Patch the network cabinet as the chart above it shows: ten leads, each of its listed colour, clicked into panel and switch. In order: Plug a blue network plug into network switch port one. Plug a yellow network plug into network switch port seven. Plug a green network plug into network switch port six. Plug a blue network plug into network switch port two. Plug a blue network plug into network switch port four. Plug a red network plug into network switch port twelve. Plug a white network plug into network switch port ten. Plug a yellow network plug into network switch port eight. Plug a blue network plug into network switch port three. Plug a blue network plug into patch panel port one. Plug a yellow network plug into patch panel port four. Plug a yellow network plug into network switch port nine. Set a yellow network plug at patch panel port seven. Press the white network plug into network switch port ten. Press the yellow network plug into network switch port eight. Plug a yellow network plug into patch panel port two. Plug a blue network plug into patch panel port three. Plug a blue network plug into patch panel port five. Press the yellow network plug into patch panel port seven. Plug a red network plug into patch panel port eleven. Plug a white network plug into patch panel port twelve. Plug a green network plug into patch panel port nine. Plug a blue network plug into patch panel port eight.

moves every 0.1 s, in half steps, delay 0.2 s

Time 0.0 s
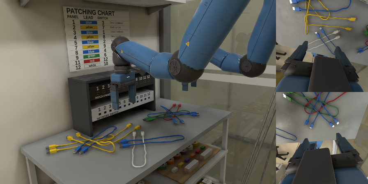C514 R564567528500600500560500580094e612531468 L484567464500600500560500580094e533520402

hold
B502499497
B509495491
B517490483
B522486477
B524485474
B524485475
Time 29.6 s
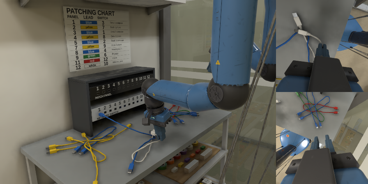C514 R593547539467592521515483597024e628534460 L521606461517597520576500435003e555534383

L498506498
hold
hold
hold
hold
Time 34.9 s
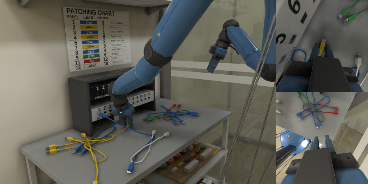C514 R593547539467592521515483597024e628534460 L484608509517590539592500461024e517512432

hold
L500500500
hold
hold
hold
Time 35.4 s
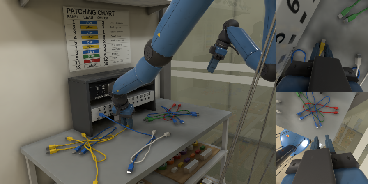C514 R593547538467592521515483597024e628534460 L484608508517590539592500461014e517512432

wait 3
L498472500
L498444502500494500500
L507440507500472500500
L516446514500448500500
L518454518500438500500
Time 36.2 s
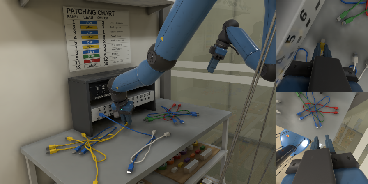C514 R592547539467592521515483597024e628534460 L484600509515590540594500465014e523519425

L519460520500434500500
L517464520500434500500
L517466520500434500500
L517464520500434500500
L519466522500436500500
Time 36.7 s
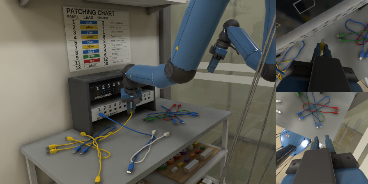C514 R593547538467592521515483597024e628534460 L489588514490591541597500525014e535525421

L519472528500440500500
L518484530500448500500
L505508526500468500500
L494526515
L493520507
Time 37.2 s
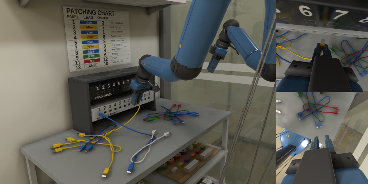C514 R593547538467592521515483597024e628534460 L494582521469590530570500571014e538521429

L498506500
hold
hold
hold
L500500500
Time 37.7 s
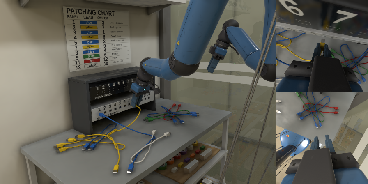C514 R592547538467592521515483597024e628534460 L493586522469590529569500573014e537521431

L496500502
L491500507502500500500
L487498512
L487498512
L487498512
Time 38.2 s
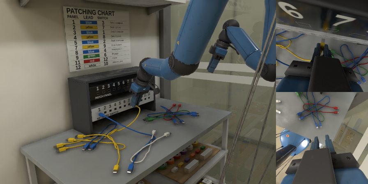C514 R593547539467592521515483597024e628534460 L491586523469590530569500573014e536519432

L488498514
L486500516
L484500516502500502500
L484500516
hold
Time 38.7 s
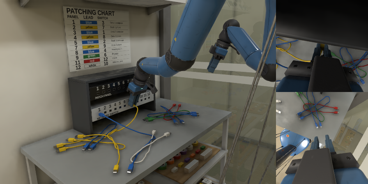C514 R593547538467592521515483597024e628534460 L488586526469591529569500573014e534516436

L493500509
L500500502
L504500498
hold
hold
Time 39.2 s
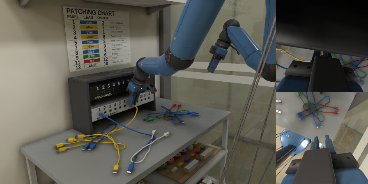C514 R592547539467592521515483597024e628534460 L488586526469590530569500573014e535517435

hold
hold
L504500500500500500514
L504500500500500500510
hold
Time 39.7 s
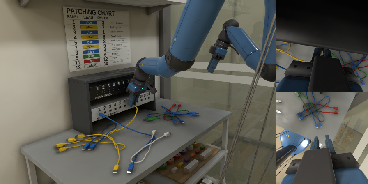C514 R592547539467592521515483597024e628534460 L488586526468590530569500573014e535517435

hold
hold
hold
hold
hold
hold
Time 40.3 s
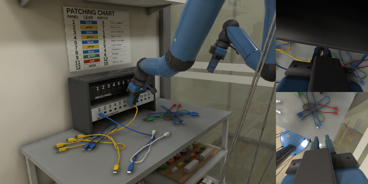C514 R593547539467592521515483597024e628534460 L489586526468590530569500573024e535517435

hold
R486504498500498500500 L501488494
R463514490498496500500 L508466485
R438528485496492500500 L509454461498504500500
R414544486494488499500 L502454429496508500500
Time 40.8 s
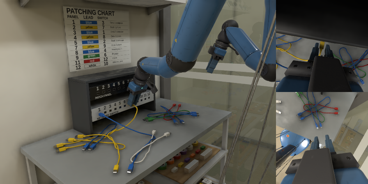C514 R587549537467592519513484598024e629534460 L490581524469590530569500572024e536519432

R402554488494486499500 L493458404496512500500
R398556486494484501500 L487462395496514500500
R396558486492482501500 L485464393494516503500
R395560484492480501500 L483464393494518503500
R396562486492480501500 L485466393494518503500
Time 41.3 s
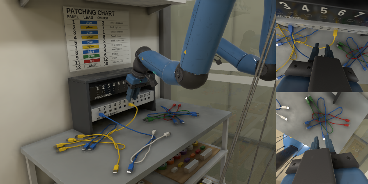C514 R562563534466593509499490599024e625534467 L488570500471591531577503564024e541530411

R400562488492482499500 L487468391492518503500
R400562488492482499500 L485468391492520503500
R398562488494482499500 L483466389495520505500
R402560488494484499500 L483466389495520505500
R412562486496488500500 L483468391495520505500
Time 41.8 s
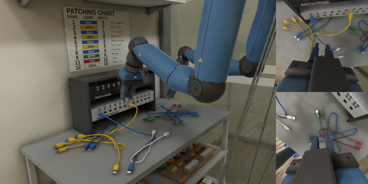C514 R534581531467594496481497598024e611532479 L484560470474591532587508548024e547534393

R432558490498492500500 L483468391495520505500
R461546495 L485468391495518507500
R484530498 L483468389495516507500
R498512498500500502500 L481470390495516505500
L481472393495514505500
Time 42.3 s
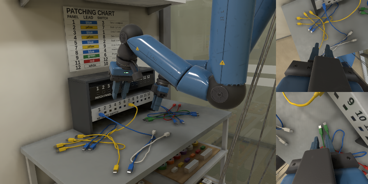C514 R518595528468594491475500597024e599527485 L479551440475591533594514531024e555534384

R500500502 L484476401495512505500
L487486423496510502500
L488496451496506498500
L493502475
L497502490
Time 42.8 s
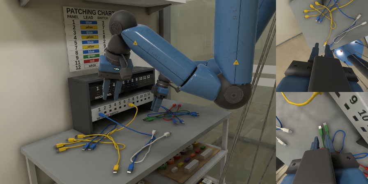C514 R518595528467594492474500597024e600527485 L475546417477592533596517520024e556534385

hold
hold
R483506490498500502510
R462516482498500504500
R453520479498500504500
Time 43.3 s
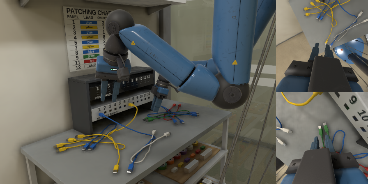C514 R516596527467594491474500597024e599527485 L475546416477592532596517520024e555534385

R453520479498500504500
R453518479499500506500
R455518479499500506500
R466524484
R477528491
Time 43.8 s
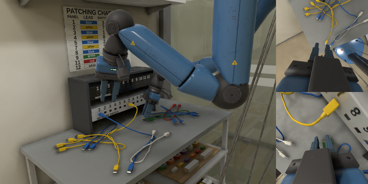C514 R502603521462592490474500597034e590523488 L475546416477592532596517520024e555534385

R490524501
R499518508
R508510513500500502500
R510500517
R514498518
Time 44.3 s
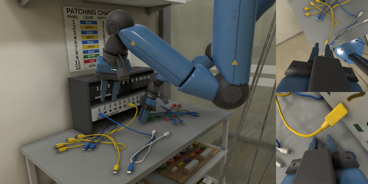C514 R501608523461592490474500597034e584519491 L475546416477592532596517520024e555534385

R516498518
R518500514
R519500510
R523500505
R523500505
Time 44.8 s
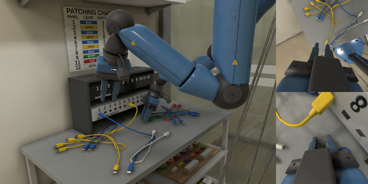C514 R505607527461592490474500597034e588520491 L475546416477592532596517520024e555534385

R523500505
R523500505
R521498506
R520500502
R512500501
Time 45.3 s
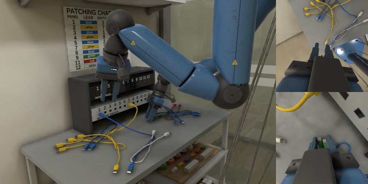C514 R511607528461592490474500597034e593524489 L475546416477592532596517520024e555534385

hold
hold
R504498502501498494500
R508498503503496490500
R511498505503496490500
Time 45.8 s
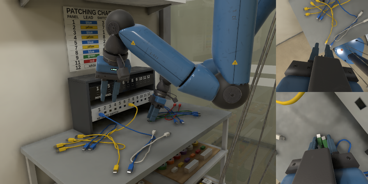C514 R513607528463592490474500596034e594524489 L475546416477592532596517520024e555534385

R513500505503498490500
hold
R502498500
hold
hold
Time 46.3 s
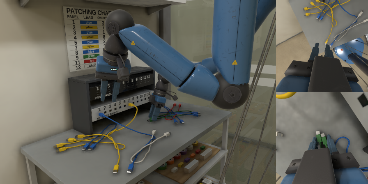C514 R515607529470595491472500596034e593524489 L475546416477592532596517520024e555534385

hold
R502500496500498500466
R503500492500498498500
R503500490
R501500490
